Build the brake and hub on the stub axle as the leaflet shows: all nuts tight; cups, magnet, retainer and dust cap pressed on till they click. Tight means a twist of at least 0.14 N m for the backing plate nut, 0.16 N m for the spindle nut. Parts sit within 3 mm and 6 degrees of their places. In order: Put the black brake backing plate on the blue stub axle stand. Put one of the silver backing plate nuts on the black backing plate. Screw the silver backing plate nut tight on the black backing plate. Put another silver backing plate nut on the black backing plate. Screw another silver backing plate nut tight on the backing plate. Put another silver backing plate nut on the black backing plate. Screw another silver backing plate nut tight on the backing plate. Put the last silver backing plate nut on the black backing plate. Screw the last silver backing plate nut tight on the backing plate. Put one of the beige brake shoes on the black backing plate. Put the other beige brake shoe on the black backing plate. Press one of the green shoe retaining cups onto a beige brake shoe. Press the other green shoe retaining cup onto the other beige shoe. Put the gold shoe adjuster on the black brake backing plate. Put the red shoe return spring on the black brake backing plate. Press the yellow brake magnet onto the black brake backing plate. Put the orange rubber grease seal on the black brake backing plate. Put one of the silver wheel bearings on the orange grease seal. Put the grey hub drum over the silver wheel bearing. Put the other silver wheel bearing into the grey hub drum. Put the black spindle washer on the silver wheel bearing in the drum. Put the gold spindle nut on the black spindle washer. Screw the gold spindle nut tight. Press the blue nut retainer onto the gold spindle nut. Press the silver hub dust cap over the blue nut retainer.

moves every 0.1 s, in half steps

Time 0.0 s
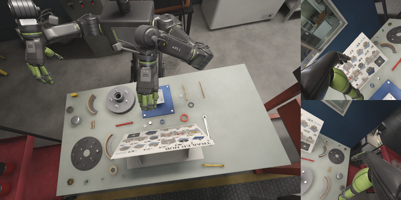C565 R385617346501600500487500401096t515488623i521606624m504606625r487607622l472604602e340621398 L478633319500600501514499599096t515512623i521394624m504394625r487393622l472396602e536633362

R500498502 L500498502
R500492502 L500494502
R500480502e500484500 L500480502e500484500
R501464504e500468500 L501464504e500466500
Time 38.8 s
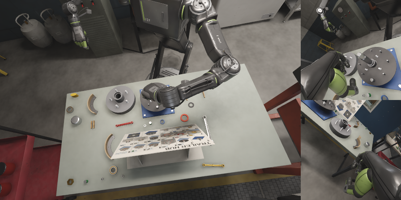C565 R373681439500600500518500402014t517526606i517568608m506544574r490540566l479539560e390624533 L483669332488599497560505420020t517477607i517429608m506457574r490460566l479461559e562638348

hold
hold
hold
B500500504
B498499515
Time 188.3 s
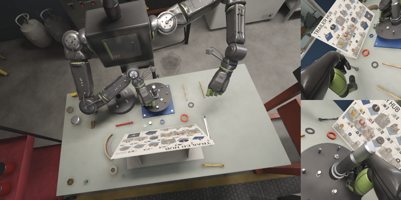C565 R474705342503600501543500409000t517537604i520557606m507543568r490540560l479540554e395677330 L555681344500600500554500584008t518470606i518437608m507457574r490460566l478461560e574611434

R500500502498466500500t500497501i501503500
R498498500498424500500t500496501i501504500r500500501
R498498500498404502500e422438464
R498498500498398500500t500497500i499502501m500500502r500500502l500500501
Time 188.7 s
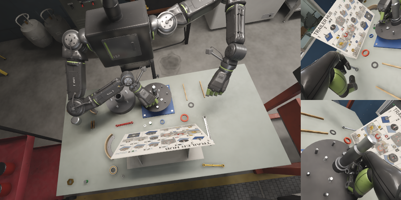C565 R475705342501600502584500445002t518535605i520561606m507543569r490540561l479540555e385668324 L555681344500600500554500584008t518470606i518437608m507457574r490460566l478461560e574611434

R498498500498398500500t500497501i499502501m500500503l500500502
R496498501500404500500t500497502i498499502m500500505r500500504l500499504
R498496502501436496500t501503500i499498500m500500503
R500496500501478496500t502512495i501491496m500500499r499501500l501500500
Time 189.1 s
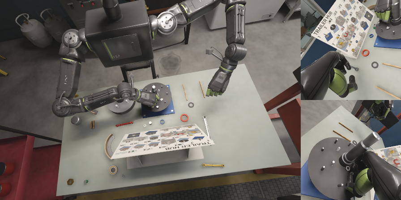C565 R475705342500600503600500498002t518534606i519560607m507543573r491540565l479539559e377655319 L555681344500600500554500584008t518470606i518437608m507457574r490460566l478461560e574611434

R498500502502528500500t500503499i500498499m500500501r499501501l500500501
R498498502502572500500t501506497i501494498m500500499r500501499l500501499
R500498502502596498500t500504498i500497499m500500497r500500497l501500497
R500496502500604498500i500496499r500500497l501501497e561568526
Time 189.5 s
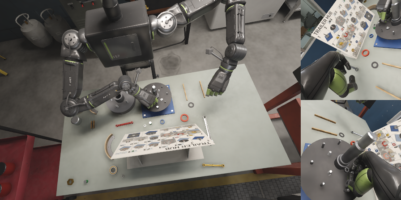C565 R474705341502600503586500448000t518537605i519556606m507543571r490541563l479539557e380664323 L555681344500600500554500584008t518470606i518437608m507457574r490460566l478461560e574611434

R500498502500606500500t500503499i500497499m500500497r500500497l501501498
R498498502502602500500t500502500i500498500m500500498r500500498l500500498
R498498502500570500500t500501500i500499500m500500499r500500499l500499500
R498498502498524500500t500499500i500501500m500500501r500500501l500499501
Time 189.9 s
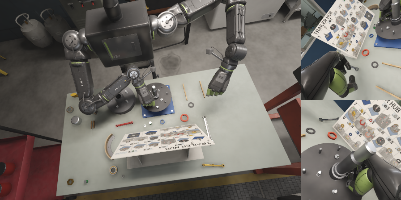C565 R475705342503600501543500410000t516537605i519556607m507543568r490540561l479539555e395676329 L555681344500600500554500584008t518470606i518437608m507457574r490460566l478461560e574611434

R498498502498472500500t501497500i500503499m500500502e478478483
R498498500498428502500t501495501i499505499
R498498500498406502500t501496501
R498498502498398500500t500497500i499503501m500500502r500500502l500500501
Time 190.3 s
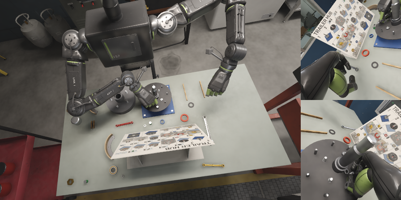C565 R475705342501600502583500444003t519534605i518561606m507543570r490540562l479539556e385668324 L555681344500600500554500584008t518470606i518437608m507457574r490460566l478461560e574611434

R498498502498398498500t500498500i500502501l500500502e444422469
R496500499498402498500m500500502r500500502
R496498499500434498500t499496501
R498496498500474498500i499501501m500500501r500500501l500500501
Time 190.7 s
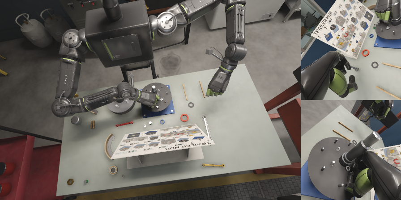C565 R475705341500600502600500498007t518531606i518563607m507543572r490540564l478539558e377653318 L555681343500600500554500584008t518470606i518437608m507457574r490460566l478461560e574611434

Rt500499501m500500502r500500501
Rr500500501
Rt500503500i500497500r500500501l501500501
Rt500505498i501496498m499501500
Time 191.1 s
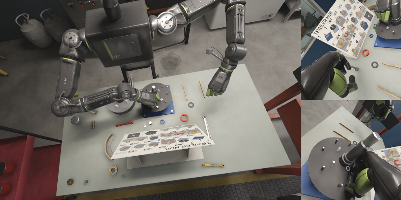C565 R475705341500600502600500498006t518532606i518562608m507543574r490540566l479539559e377653318 L555681344500600500554500584008t518470606i518437608m507457574r490460566l478461560e574611434

Rt500502500i500498500
R496500501502528500500t501505498i501495498m500500499r500500499
R496498501502568500500t500499501i500499501m500500501r499500500
R498496504500594500500t500503498i501496498m501500500r500500499l500500499
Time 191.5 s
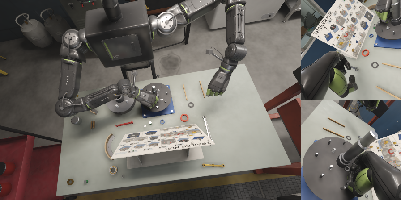C565 R474705341500600503594501467001t518535605i519559607m506543574r490540566l479539559e378658320 L555681344500600500554500584008t518470606i518437608m507457574r490460566l478461560e574611434

R499496504500602498500t501511495i502489495m500500497r500500497l500500498
R499498504502604498500t502515492i503486492l501500497
R499498504500604500500t501495502i499507503m500500501r500500502l500500501e594562534
R498498504500574500500t501491503i498510502m500500502r500500502
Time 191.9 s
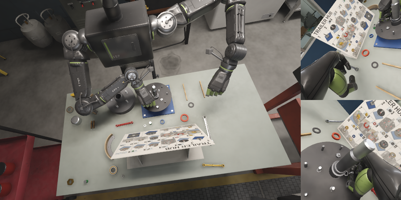C565 R474705342503600502547500412000t517536605i519558606m507543572r490540565l479539558e392673327 L555681344500600500554500584008t518470606i518437608m507457574r490460566l478461560e574611434

Rt502490503i498511503m500500502r500500502
R498500502498476502500i499505501m500500501r500500501
R500500502498430502500t502494501i500499500
R500500500498406502500e424440464
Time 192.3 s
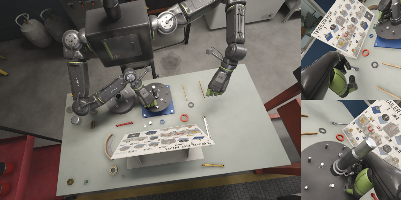C565 R475705342502600502569500428012t518527607i517565608m507543574r490540566l479539559e390672326 L555681344500600500554500584008t518470606i518437608m507457574r490460566l478461560e574611434

R498498502498398500500t500502499i501498499
R498498502498398498500t499508497i501495497m500500498r500500498l500500498
R495500495496400498500t496513495i502491495m500500497r500500497l501500497
R492500487498428498500t495516493i502485492m500500497r500500497
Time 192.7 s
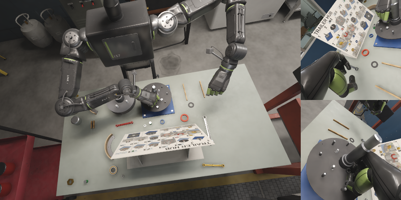C565 R475705342499600502600501491000t519537603i519557604m507543571r490540564l479539557e378657319 L556681344500600500554500584008t518470606i518437608m507457574r490460566l478461560e574611434

R495496493502466496500t501521489i504481488m500500497r500500497l501501497
R498498498500518498500i503486492m500500497r500500497
R499498496500568500500t500514492i502488494m500500497r500500497l500500498
R499498494502596500500t500510494i502490496m500500497r500500497l500500498
